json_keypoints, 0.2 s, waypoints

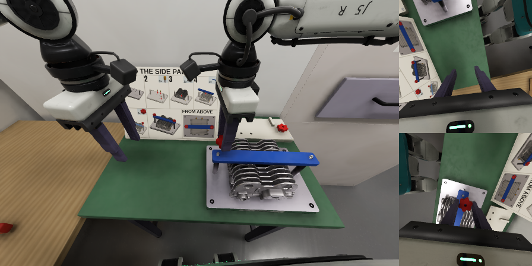R 387 -90 185, 0 -1 -100, 100 1 0, 40. L 376 162 193, 0 0 -100, -97 23 0, 57. Base. Head -4 46. Camera 151 -6 460, 69 -5 -72, -7 -100 0
{"right": {"points": [386.7, -89.0, 304.6, 356.5, -90.8, 184.6, 416.8, -90.1, 184.6]}, "left": {"points": [375.7, 162.0, 313.4, 338.7, 170.5, 193.3, 413.4, 153.1, 193.6]}, "base": [0.0, 0.0, 0.000], "head": [-0.071, 0.800]}

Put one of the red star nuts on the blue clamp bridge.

{"right": {"points": [375.6, -75.1, 296.8, 350.5, -75.7, 176.8, 400.9, -74.9, 176.8]}, "left": {"points": [375.6, 161.7, 313.9, 338.6, 170.2, 193.8, 413.3, 152.7, 194.0]}, "base": [0.0, 0.3, 0.000]}
